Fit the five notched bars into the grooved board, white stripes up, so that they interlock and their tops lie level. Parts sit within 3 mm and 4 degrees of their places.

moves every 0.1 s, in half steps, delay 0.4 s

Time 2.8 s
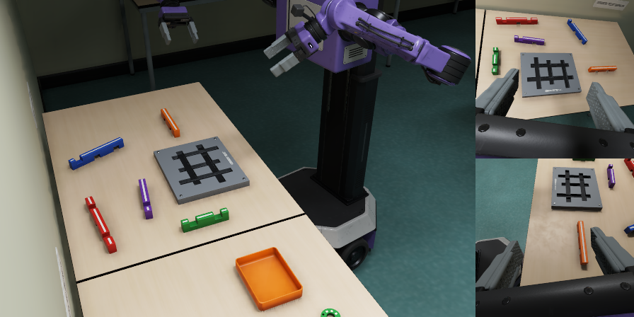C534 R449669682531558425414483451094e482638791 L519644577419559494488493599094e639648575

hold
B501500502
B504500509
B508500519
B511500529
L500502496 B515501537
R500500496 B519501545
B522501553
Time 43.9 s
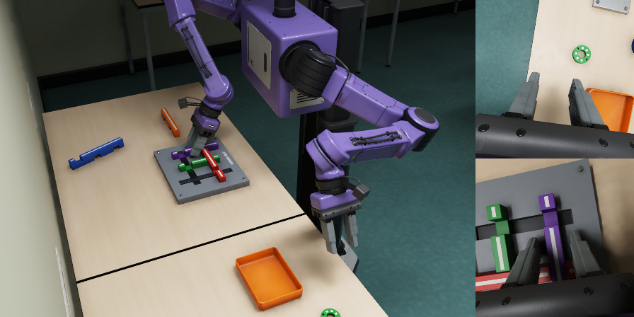C534 R459725594457588482462500593042e451610645 L554701459516591461408500462042e608670531

R406462512500486500500e492474579
R381484517501482498500e482492581
R366494518501482498500
R363498521501480498500
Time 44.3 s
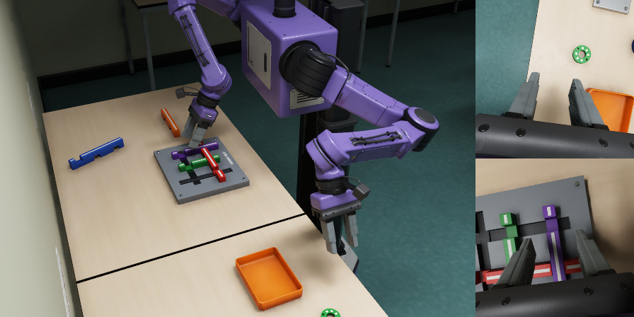C534 R457715594457588482461500592056e452604651 L554701458516591461408500462042e608670531

R361498520500480500500
R361498520500480500500
R361500520500480500500
R359500519500480500500
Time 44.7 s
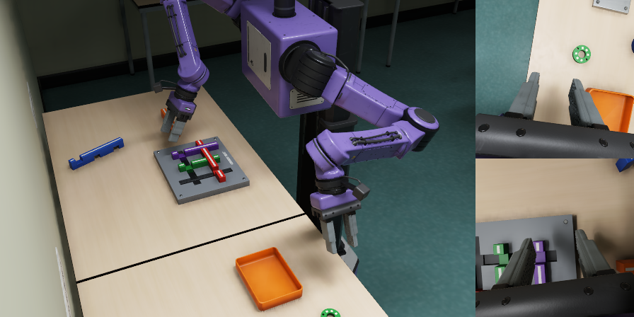C534 R439712596460589478453500588056e450601663 L553701459516591461408500462042e608670531

R359502519500480500500
R364508519500480500500
R370516520499480502500
R389522519499484502500
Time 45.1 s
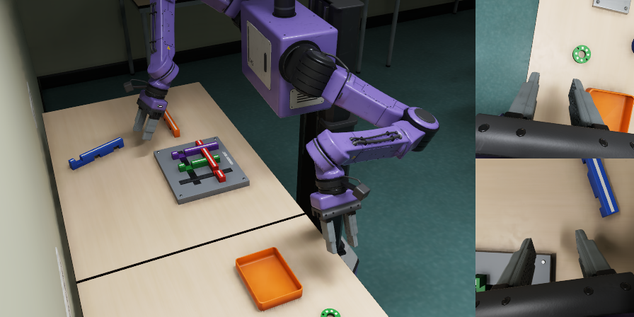C534 R415712600463589474442500582056e446605674 L554701459516591461408500462042e608670531

R409524514499486502500
R439520509
R464514504
hold
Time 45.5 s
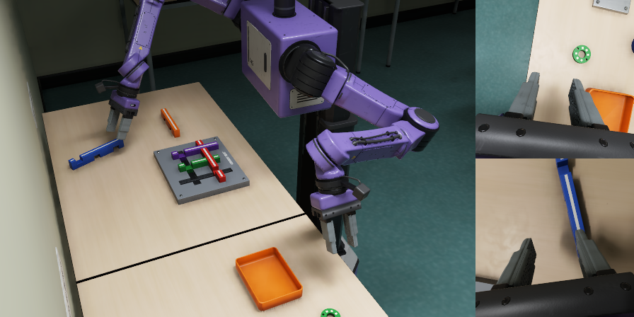C534 R396713602466589471435500576056e443611678 L554701459516591461408500462042e608670531

R492504503
hold
hold
R500500500
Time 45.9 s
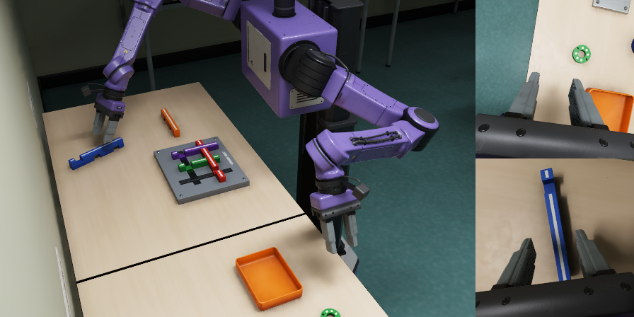C534 R386717603467589469431500573056e439619680 L553701459516591461408500462042e608670531

hold
R501502498
R501514498500498500500
R500528500
R502542501
R502548501e493520478
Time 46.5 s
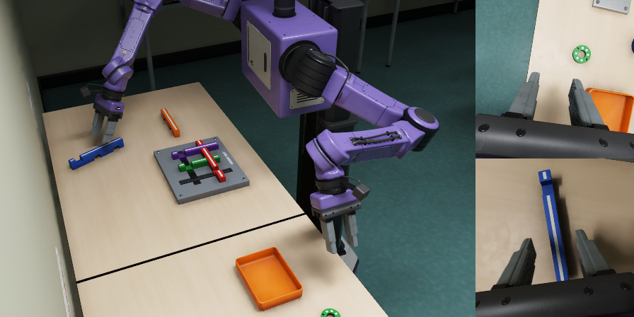C534 R386717604467589469431500573056e439619680 L554701459516591461408500462042e608670531

R500544500
R501534498
R500520500
R500510500
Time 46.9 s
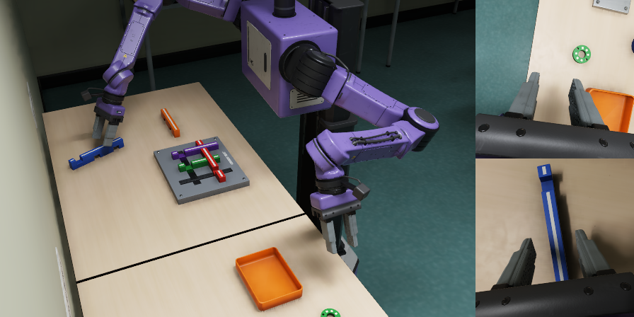C534 R386722603467589468431500572056e438622678 L553701459516591461408500462042e608670531

hold
R500502500501500498460
R500500500501500498460
R500500500500500500460
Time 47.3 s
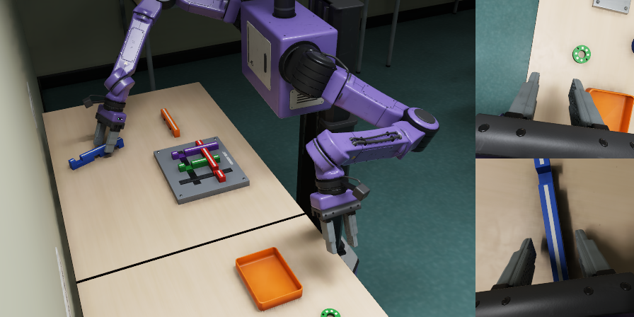C534 R386726603467589468431500572056e438624676 L553701458516591461408500462042e608671531

R500500500500500500480
hold
hold
hold
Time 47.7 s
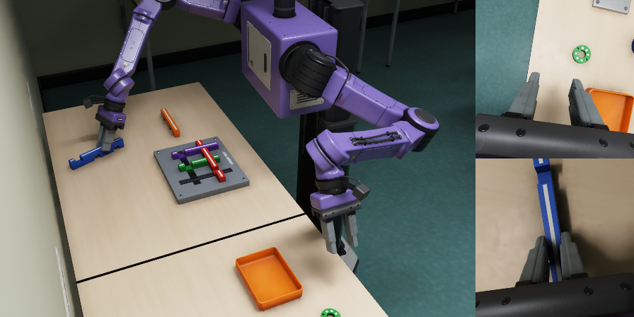C534 R386727603468589469431500572019e437624676 L554701459516591461408500462042e608671531

R500478500
R502454501
R504424500500498500500
R513412496500494500500
R536426487500482500500
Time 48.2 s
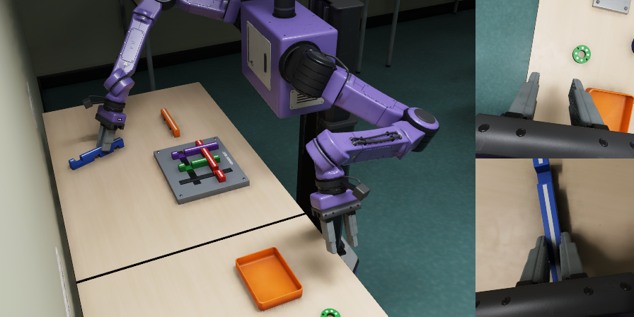C534 R386727603468589469431500572019e437624676 L553701459516591461408500462042e608671531

R562452476500468500500
R584478469500458500500
R597490465500450500500
R604496464500448500500
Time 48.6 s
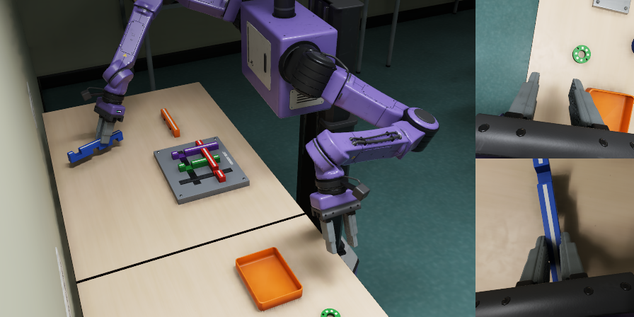C534 R387716603468589468430500571019e440618680 L554701459516591461408500462042e608671531

R607498463500446500500
R609500464500446500500
R609500464500446500500
R609500464499446497500e497504496
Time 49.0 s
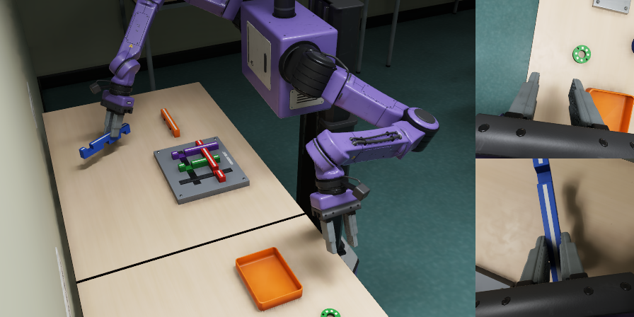C534 R398712599474589463418500557019e441616683 L553701459516591461408500462042e608671531

R608500466499446497500e497506494
R608500466499446497500
R608500466500446500500
R608500466500446500500
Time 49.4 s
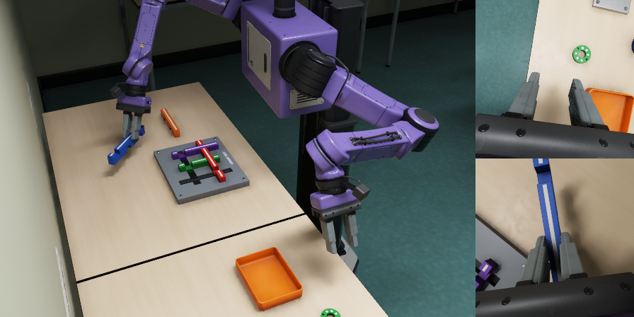C534 R414712594485589457405499531019e441616684 L553701459516591461408500462042e608671531

R607500468500448500500
R602500470498450499500
R594502472498454499500
R577508477499462497500
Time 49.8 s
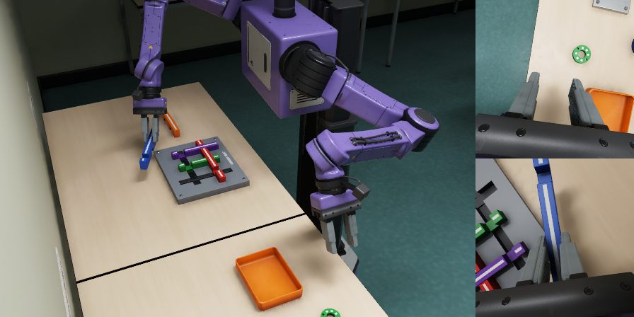C534 R433712588500589455400500499019e440617682 L553701459516591461408500462042e608671531

R558514483501472498500
R538520488500482500500
R522522493500488500500
R510520498
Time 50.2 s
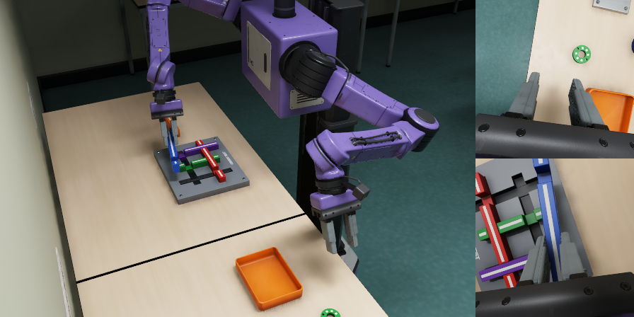C534 R447712583511589456403500475019e439619679 L554701459516591461408500462042e608671531

R504514500
hold
hold
hold
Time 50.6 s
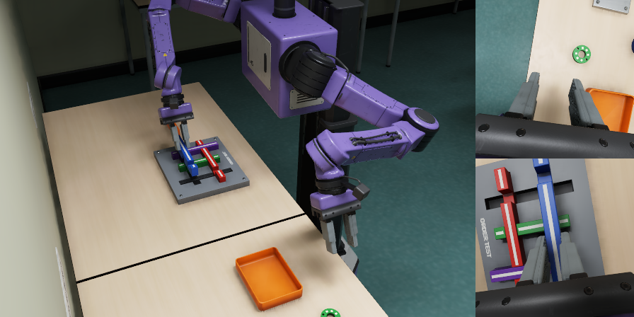C534 R455715581517589459407500462019e438622675 L554701458516591461408500462042e608671531

hold
R500508500
R500516500498502499500
R500524500
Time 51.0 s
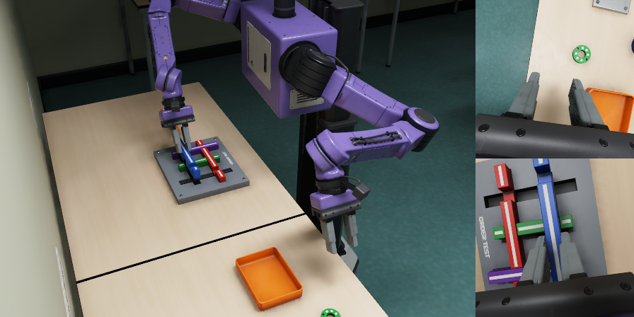C534 R455716581517589459408500462019e438622674 L554701458516591461408500462042e608671531

R500526500
R500524500
R500522500
R500522500
R500520500
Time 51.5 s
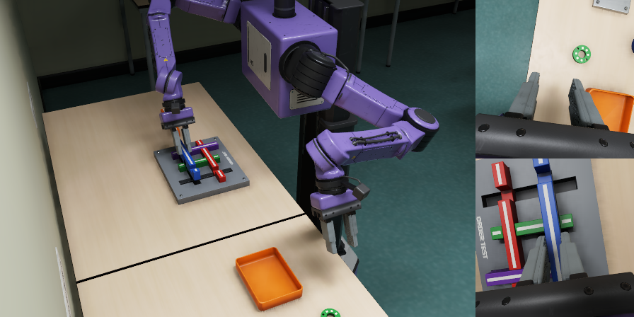C534 R455718581517589458407500462019e438624674 L554701459516591461408500462042e608671531

R499518502
R499514502
hold
R500504500
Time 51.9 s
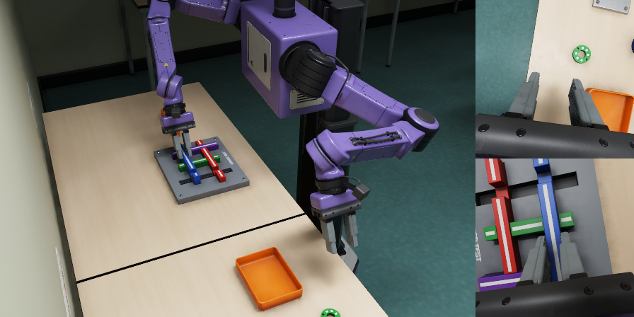C534 R455723581517589458407500462019e437626672 L554701459516591461408500462042e608671531

hold
hold
R500502500500500500523
hold
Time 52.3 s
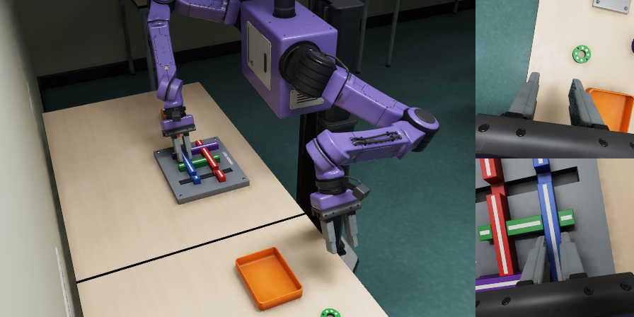C534 R455725581517589458407500462019e437627672 L554701459516591461408500462042e608671531

hold
hold
hold
hold
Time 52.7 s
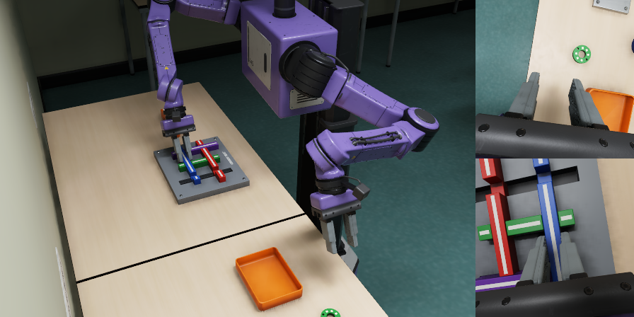C534 R455725581517589458407500462031e437627672 L554701459516591461408500462042e608671531

R500478500e503484506
R499454502e507474513
R496430512e510460532
R492422528500500500514
R483440563502498501500
R472462596
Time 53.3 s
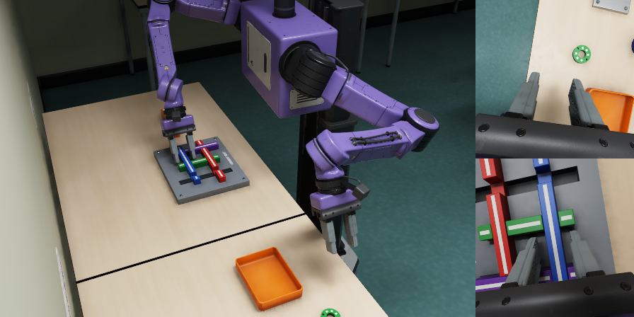C534 R455724581517589458407500462042e437627672 L553701459516591461408500462042e608671531

R465484624504498502500
R460494637506500501500
R459500643506500501500
R460502646508500502500e552506629
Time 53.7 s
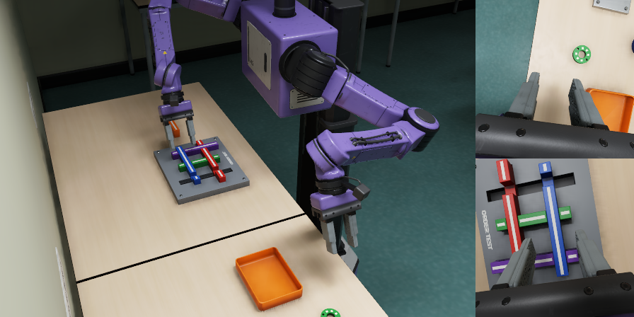C534 R454713586517589458407500462056e439620679 L554701458516591461408500462042e608670531

R460504646e562512627
R461506644506498501500
R463512641506498501500
R465520635506498501500
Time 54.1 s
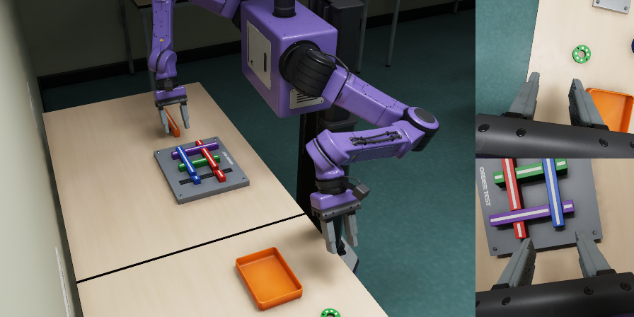C534 R446712610516591461407500462056e445620704 L554701459516591461408500462042e608670531

R468526617506498501500
R475528595
R482524565
R490518540504500500500
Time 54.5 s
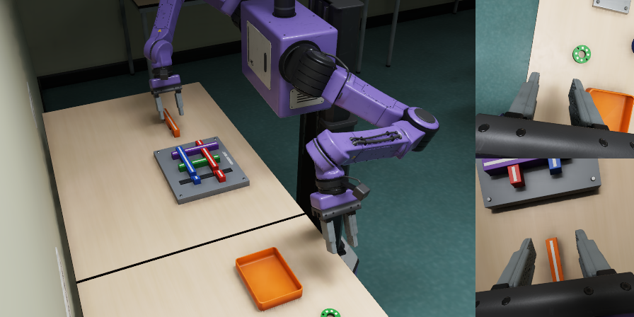C534 R441712629515591463408499462056e453623719 L554701459516591461408500462042e608670531

hold
hold
R498502504
hold
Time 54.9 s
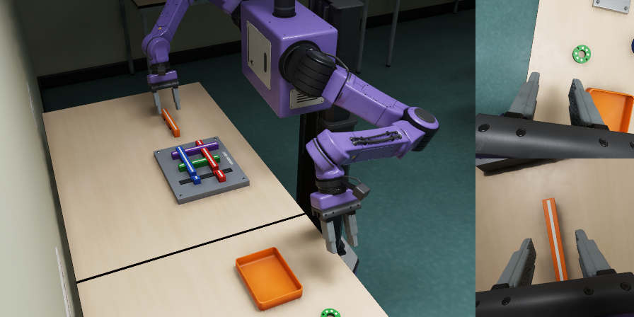C534 R437716643515592464408500461056e462629730 L554701459516591461408500462042e608670531

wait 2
R499514502
R499530502
R500544500
R502550501
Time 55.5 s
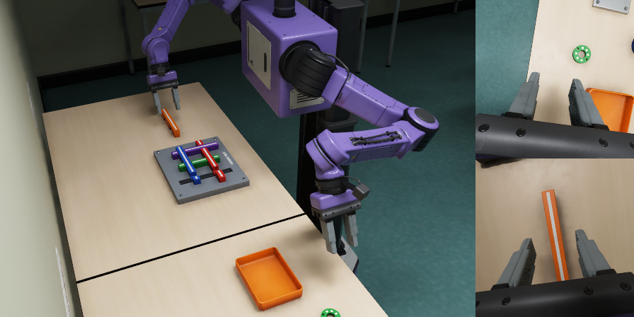C534 R436717645515593465408500461056e463629731 L553701459516591461408500462042e608670531

R502544501
R500534500
R500520500
hold
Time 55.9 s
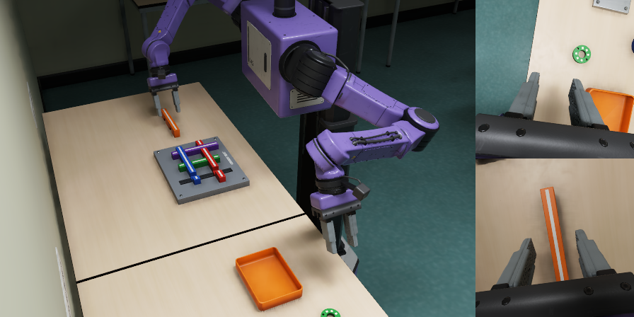C534 R436721645515593465408500461056e461630729 L554701459516591461408500462042e608670531

hold
R500502500500500500460
R500500500500500500460
R500500500500500500460
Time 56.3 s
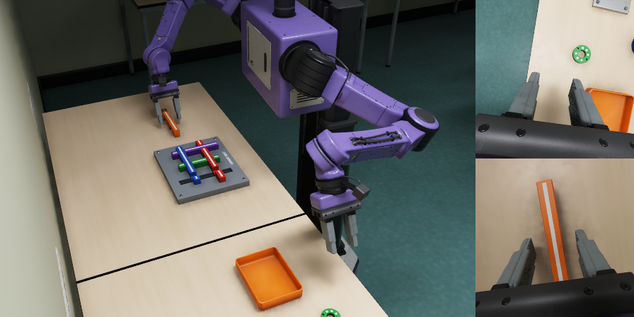C534 R436727645515593465408500461056e459631728 L553701459516591461408500462042e608670531

R500500500500500500477
hold
hold
hold
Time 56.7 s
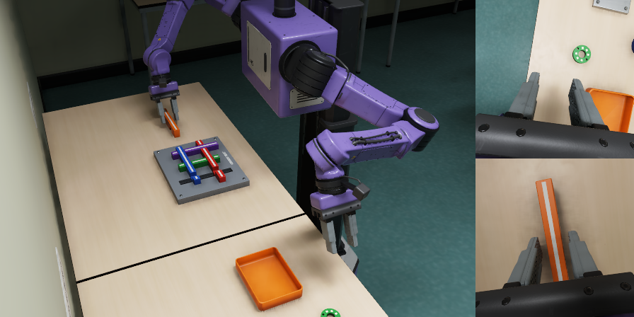C534 R436727645515593465408500461023e459631728 L554701459516591461408500462042e608670531

hold
R500478500
R500454500
R500426496500502500500
R502412488500506500500
R506426463500516500500
R509452439500530500500
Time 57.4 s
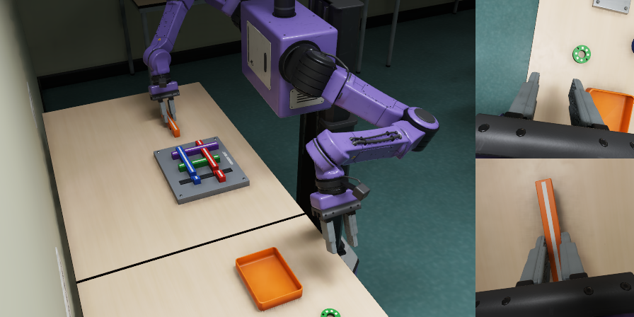C534 R436727645515593465408500461019e459631728 L553701459516591461408500462042e608670531

R512478416500540500500
R516492405500548500500
R521496398498550499500
R525498396497552501500
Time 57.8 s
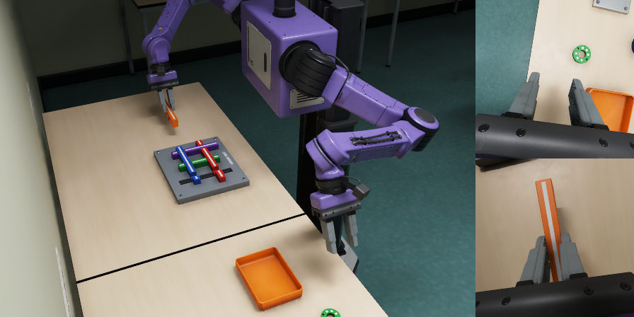C534 R437714642513593465406500466019e462627730 L554701459516591461408500462042e608670531

R529500398497552501500
R530500396497552501500
R533500398498552499500
R535500399498552499500
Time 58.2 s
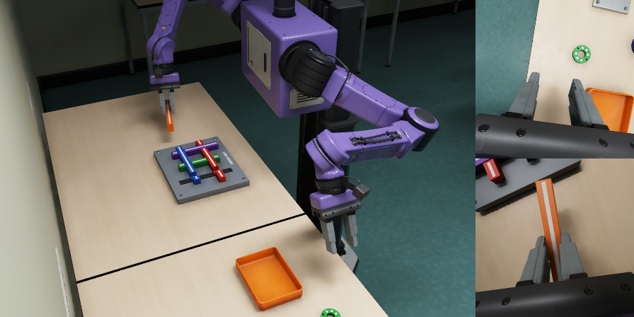C534 R438712630505593464401500486019e456622722 L553701459516591461408500462042e608670531

R537500402498552499500
R539498403497552501500
R541498404497552501500
R543498405497552501500
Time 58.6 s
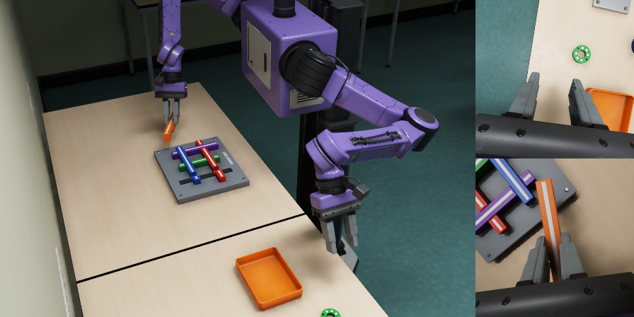C534 R443712614494593464401500514019e447616705 L553701459516591461408500462042e608670531

R546500407497552501500
R548500408497552501500
R552498410497552501500e513506367
R553498412497552501500
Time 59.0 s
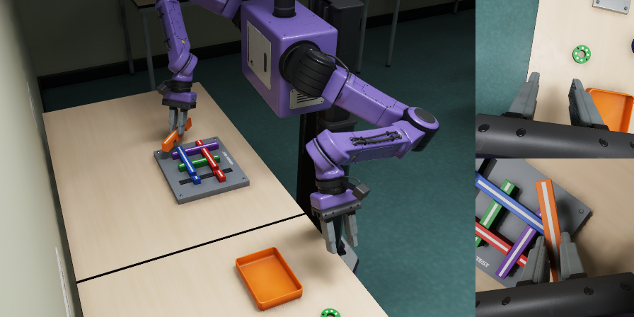C534 R448712600485593467409500541019e442615686 L553701459516591461408500462042e608670531

R556498414497552501500
R557500417500552500500
R559500422500548500500
R554502431500544500500
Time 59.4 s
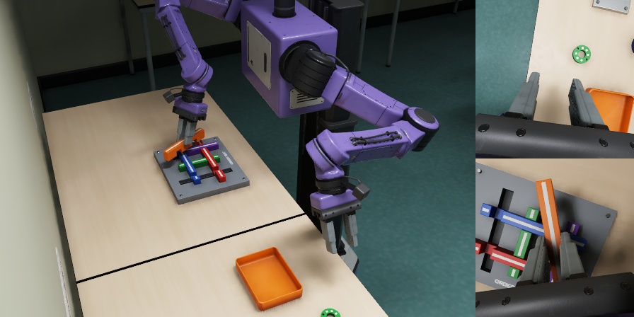C534 R455712585476593472424500565019e441616666 L553701459516591461408500462042e608670531

R547508444498536499500
R536514458498528499500
R525520474498518499500
R515522485
